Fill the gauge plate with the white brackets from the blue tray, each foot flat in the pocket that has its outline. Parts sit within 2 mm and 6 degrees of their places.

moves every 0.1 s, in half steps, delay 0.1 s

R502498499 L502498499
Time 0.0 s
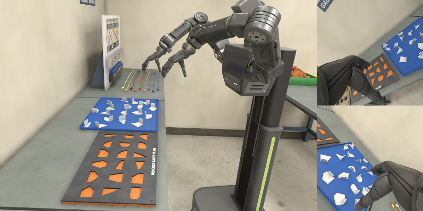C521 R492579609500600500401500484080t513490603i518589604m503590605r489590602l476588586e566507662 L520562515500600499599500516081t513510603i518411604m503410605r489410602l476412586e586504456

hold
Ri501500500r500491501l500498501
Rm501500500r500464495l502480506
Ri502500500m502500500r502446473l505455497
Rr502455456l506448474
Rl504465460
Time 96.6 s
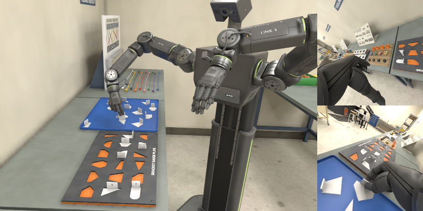C521 R454622536524597505506504400000t513534604i520545605m506544606r491536547l482535543e483538599 L537562419501600499564500577081t513510603i518411604m503410605r489410602l476412586e625504418

R472498397499552503500
R473498395499552503500
R477498395499552503500
R477496393499554503500
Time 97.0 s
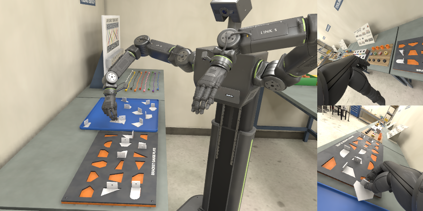C521 R449622519524597499478505403000t513534604i520545605m506544606r491536547l482535543e478543595 L537562419501600499564500577081t513510603i518411604m503410605r489410602l476412586e625504418

R481496392497554503500
R481494392498554505500
R482496391498552505500
R482494391500554504500
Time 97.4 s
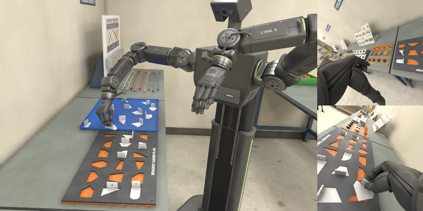C521 R446622502523597493452505413000t513534604i520545605m506544606r491536547l482535543e474555590 L537562419501600499564500577081t513510603i518411604m503410605r489410602l476412586e625504418

R484494390500554504500
R486494390500554504500
R489494391500554504500
R491494390500554504500
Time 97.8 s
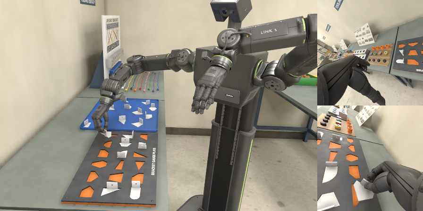C521 R443622485519597488429505430000t513534604i520545605m506544606r491536547l482535543e470571578 L537562419501600499564500577081t513510603i518411604m503410605r489410602l476412586e625504418

R492496390500554504500
R496496388501554502500e492570371
R499496389501554502500e495552367
R503494390501552502500e494528361
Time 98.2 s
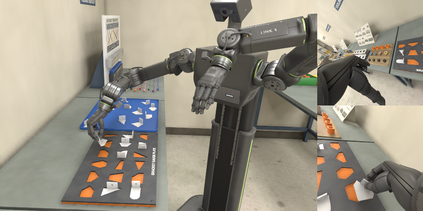C521 R441622468515597483412505453000t513534604i520545605m506544606r491536547l482535543e469583559 L538562419501600499564500577081t513510603i518411604m503410605r489410602l476412586e625504418

R505494389501552504500e496508358
R507494388501552504500e493478357
R509496388501552504500e490442354
R508496392501550504500e494420355
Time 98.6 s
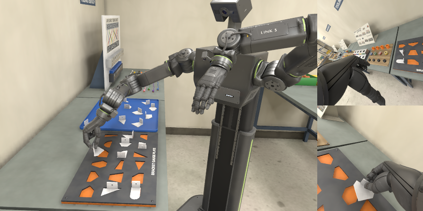C521 R442622450510598481402506480000t513534604i520545605m506544606r491536547l482535543e468582537 L538562419501600499564500577081t513510603i518411604m503410605r489410602l476412586e625504418

R506506402501544504500e507424360
R504518415500534504500e521444379
R503532441e522468412
R501538470499510503500e517484449
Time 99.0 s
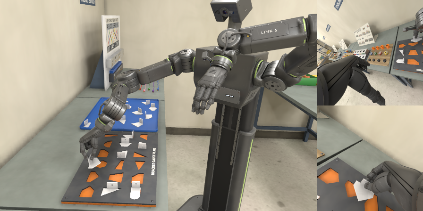C521 R443625434505598480400505503000t513534604i520545605m506544606r491536547l482535543e469572517 L538562419501600499564500577081t513510603i518411604m503410605r489410602l476412586e625504418

R500530489e509492473
Ri499495498
R501506502
hold
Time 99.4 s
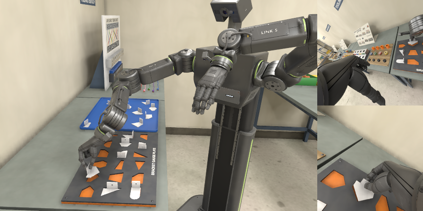C521 R443630431503598479400504506000t513534604i520545605m506544606r491536547l482535543e470571514 L538562419501600500564500577081t513510603i518411604m503410605r489410602l476412586e626504418

hold
hold
hold
hold
hold
R501498502
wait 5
R499502503503492501500
R499506503503484501500
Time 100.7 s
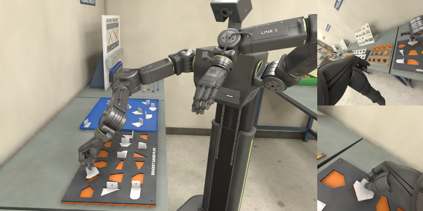C521 R443630431503598479400504506000t513534604i520545605m506544606r491536547l482535543e470571514 L538562419501600500564500577081t513510603i518411604m503410605r489410602l476412586e626504418

R499510503503482501500
R501512502
R501514502
R501514502
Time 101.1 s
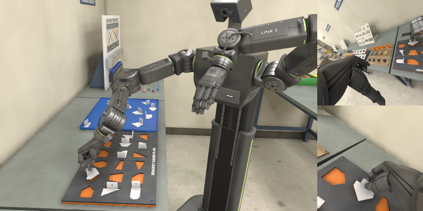C521 R442632431504598481400504497000t513534604i520545605m506544606r491536547l482535543e470572515 L538562419501600500564500577081t513510603i518411604m503410605r489410602l476412586e626504418

R498510501
R497506499
R497502499499500503500
R500500500496500506500
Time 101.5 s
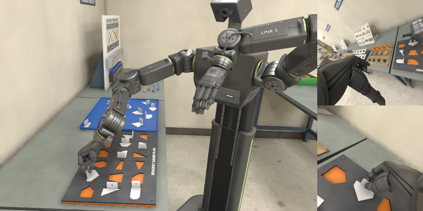C521 R442634431504598481400504497000t513534604i520545605m506544606r491536547l482535543e470573515 L538562419501600500564500577081t513510603i518411604m503410605r489410602l476412586e626504418

R503500503494500507500
R504502505494500507500
R504504505494500507500
R507504506
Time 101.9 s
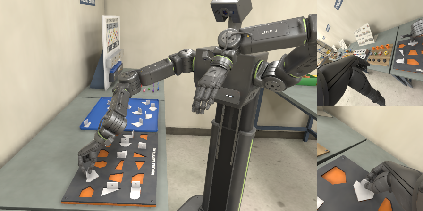C521 R442634431501598479400501497000t513534604i520545605m506544606r491536547l482535543e470573516 L538562419501600500564500577081t513510603i518411604m503410605r489410602l476412586e626504418

R506502504495500504500
hold
hold
R503500501500500500500t501514495
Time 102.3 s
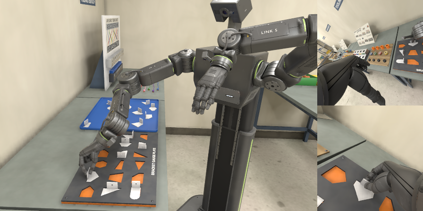C521 R442635431499597476400498497000t513534604i520545605m506544606r491536547l482535543e470574517 L538562419501600500564500577081t513510603i518411604m503410605r489410602l476412586e626504418

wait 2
Rt501507497i499497499m499496498
Rt500499500i500499500m500499500
Ri500501500m500501500
Rt500498500i500502500m500502500
Rt500498500i500503500m500503500
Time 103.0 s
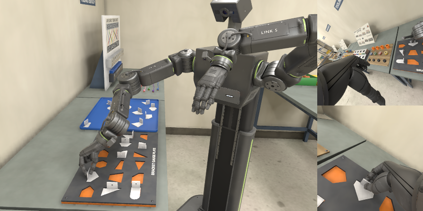C521 R442635431499597476400498497001t513532605i520546605m506546606r491536547l482535543e470574517 L538562419501600500564500577081t513510603i518411604m503410605r489410602l476412586e626504418

Rt500497500i500503500m500503500
Rt500492500i500508500m500509500r500500501l500500501
Rr500498505l500498504
Rt500494500m500507499l500499503
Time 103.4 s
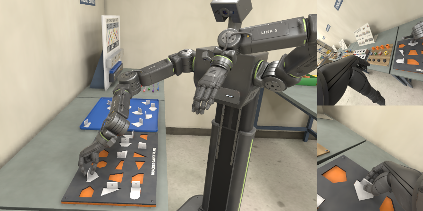C521 R442635431499597477400498497012t513527605i520551605m506551606r491536548l482535543e470574517 L538562419501600500564500577081t513510603i518411604m503410605r489410602l476412586e626504418

Rr500499503
Rr500500502l501499503
Ri500501500
Rr500500502
Rr500500502l500500502
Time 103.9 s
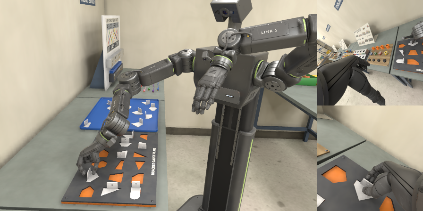C521 R442635431499597477400498497020t513523605i520556605m506556605r491534553l482533549e470574517 L538562419501600500564500577081t513510603i518411604m503410605r489410602l476412586e626504418

R501484504
R500464504r500500502
R489446521500498500500
R472442549503494501500m500499500e472466551
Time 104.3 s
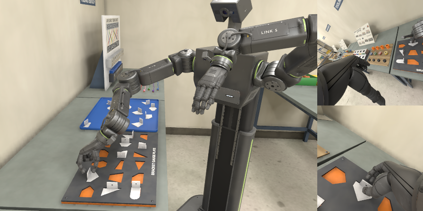C521 R442631432499597476400498497020t513523605i520556605m506556605r491534555l482533550e469572518 L538562419501600500564500577081t513510603i518411604m503410605r489410602l476412586e626504418

R453454584504490500500e464462580
R438472609506486500500
R433486624509484501500
R434494630511482500500
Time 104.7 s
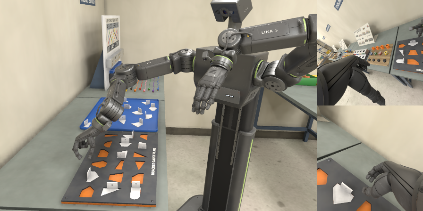C521 R433625447500598479401498490020t513523605i520556605m505555605r491534556l482533550e463567533 L538562419501600500564500577081t513510603i518411604m503410605r489410602l476412586e626504418

R435498634511482500500
R440498636511482500500
R443498639511482502500
R448498639510482503500
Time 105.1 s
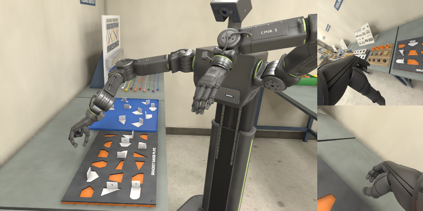C521 R423625468501599485402498480020t513523605i520556605m505555605r491534556l482533550e462564552 L538562419501600500564500577081t513510603i518411604m503410605r489410602l476412586e626504418

R453498642510482503500e515472608
R458500642510480503500e520470604
R463500645510480503500
R466498643510480503500
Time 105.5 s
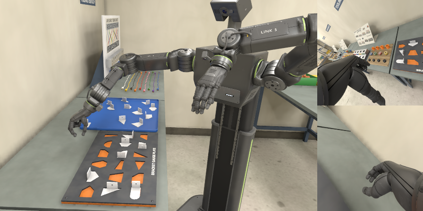C521 R416625491501600490405498469020t513523605i520556605m506555605r491534556l482533550e465560570 L538562419501600500564500577081t513510603i518411604m503410605r489410602l476412586e625504418

R472498645510482503500
R476498646510482503500
R483498648510482503500
R488496648510482505500
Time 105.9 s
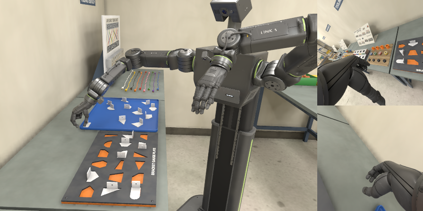C521 R411625514500600496409498460020t513523605i520556605m506555605r491534556l482533550e471555585 L537562419501600500564500577081t513510603i518411604m503410605r489410602l476412586e625504418

R494496648510482505500
R499498650510482505500
R505498648508482505500
R509498648508482505500e558472564
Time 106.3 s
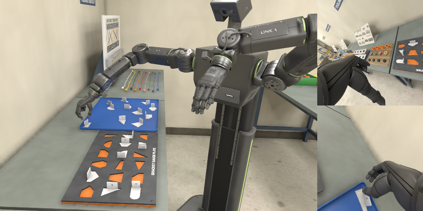C521 R410626538498600501413499450020t513523605i520556605m506555605r491534556l482533550e480550597 L538562419501600500564500577081t513510603i518411604m503410605r489410602l476412586e625504418

R515496648508482505500e561476558
R520496649508482505500
R526498648508482505500
R530498647508482505500
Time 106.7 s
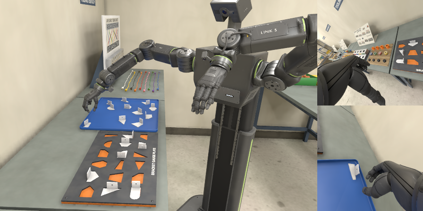C521 R412625562495600505419498442020t513523605i520556605m506555605r491534556l482533550e490546606 L538562419501600500564500577081t513510603i518411604m503410605r489410602l476412586e625504418

R536496645508480505500
R540496645509480507500
R547498642509480507500
R551498641507480508500
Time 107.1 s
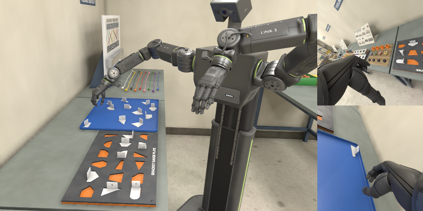C521 R417625585490599509425499434020t513523605i520556605m506555605r491534556l482533550e502548615 L537562419501600500564500577081t513510603i518411604m503410605r489410602l476412586e625504418

R556500637507480506500
R562500635507480506500
R565502633507480506500
R567500633507480508500
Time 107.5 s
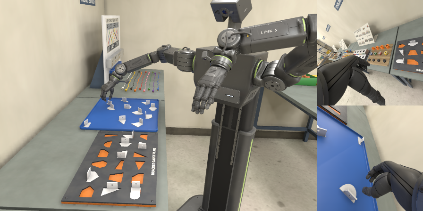C521 R425625605486598511432498427020t513523605i520556605m506555605r491534556l482533550e512554619 L538562419501600500564500577081t513510603i518411604m503410605r489410602l476412586e625504418

R571500631507482508500
R573498631507482508500
R575500624507482506500
R570500611505484507500
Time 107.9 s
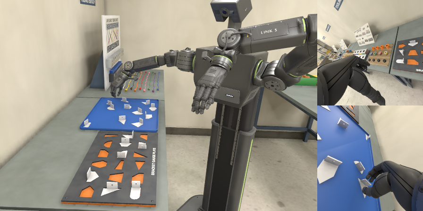C521 R437625628480597513441498419020t513523605i520556605m506555605r491534556l482533550e525563621 L538562419501600500564500577081t513510603i518411604m503410605r489410602l476412586e625504418

R557506588
R540518560503494503500
R523524534
hold
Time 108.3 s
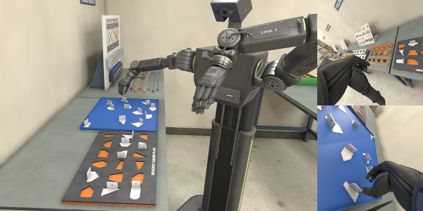C521 R444627640477596513445498416020t513523605i520556605m506555605r491534556l482533550e527567621 L538562419501600499564500577081t513510603i518411604m503410605r489410602l476412586e625504418

R505508507
hold
hold
hold
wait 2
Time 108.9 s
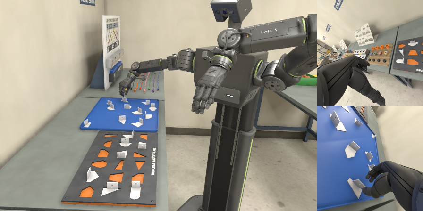C521 R444628641477596513445499416020t513523605i520556605m506555605r491534556l482533550e527567621 L538562419501600499564500577081t513510603i518411604m503410605r489410602l476412586e625504418

hold
R503498497
hold
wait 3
R500510500499500498500t500506500i500496500m500496500
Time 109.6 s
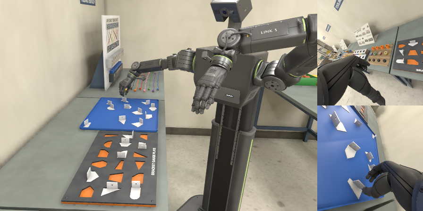C521 R445628641477596513445499416020t513523605i520556605m506555605r491534556l482533550e527567621 L538562419501600499564500577081t513510603i518411604m503410605r489410602l476412586e625504418

R500522500
R500532500i500496500m500496500
R502534499t500505500i500496500m500495500
R502528499t500505500i500496500
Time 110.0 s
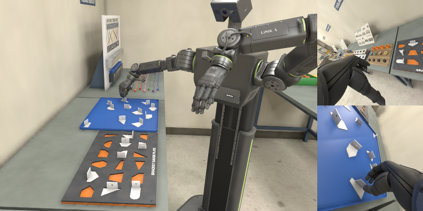C521 R444633641478597513445499416009t513529605i520551605m506551605r491534556l482533550e525570620 L538562419501600499564500577081t513510603i518411604m503410605r489410602l476412586e625504418

R504520499t500505500i500495500m500495500
Rt500505500i500495500m500495500
R502504499t500505500i500495500m500495500
Rt500501500i500495500m499500500
